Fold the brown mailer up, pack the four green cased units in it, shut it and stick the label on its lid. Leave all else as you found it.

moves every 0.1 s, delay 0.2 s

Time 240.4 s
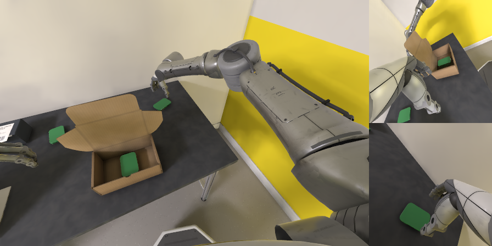C549 R464632419500600500425500566087t510500634i525603635m506603636r488603631e537552340 L380602286506600506428509432087t510500634i525397635m506397636r489396632e358517191

hold
R502498498
hold
hold
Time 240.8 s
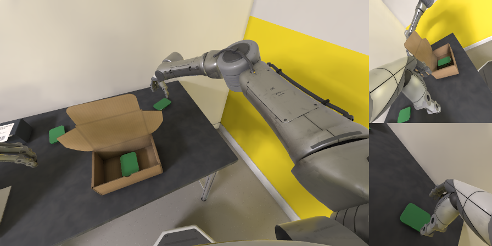C549 R464632419500600500425500566087t510500634i525603635m506603636r488603631e537552340 L380602286507600506428509432087t510500634i525397635m506397636r489396632e358517191

hold
R500512495
R499524493
R499529493e491520497
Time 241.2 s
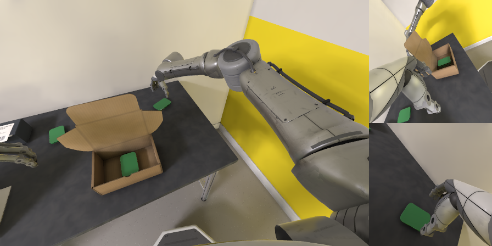C549 R464632419500600501425500566087t510500634i525603635m506603636r488603631e537552340 L380602286507600506428509432087t510500634i525397635m506397636r489396632e358517191

R500526494500499501500e491519497
R499522495
R501518496500500500500
R501516497
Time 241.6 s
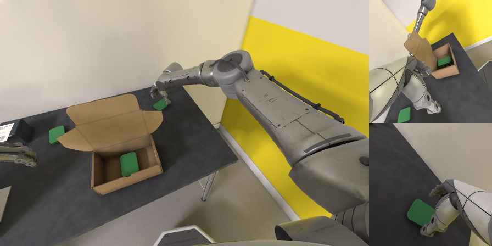C549 R463644417500600500424500565087t510500634i525603635m506603636r488603631e535558339 L380602286507600506428509431087t510500634i525397635m506397636r489396632e358517191

R501514498
R501509498
hold
hold
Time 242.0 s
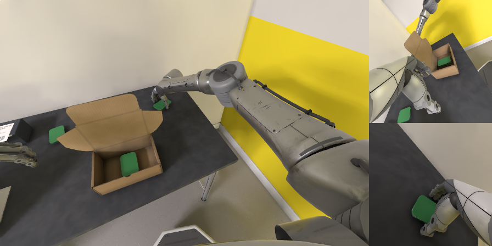C549 R463651417500600500424500565087t510500634i525603635m506603636r488603631e533565338 L380602286507600506428509432087t510500634i525397635m506397636r489396632e358517191

Ri500498500m500499500r500498500
Rt501504500i500494500m500495500r500495500
Rt501507500i500491500m500491500r500492500
Rt502509500i500490500m500489500r500490500
Rt502510500i500489500m500488500r500489500
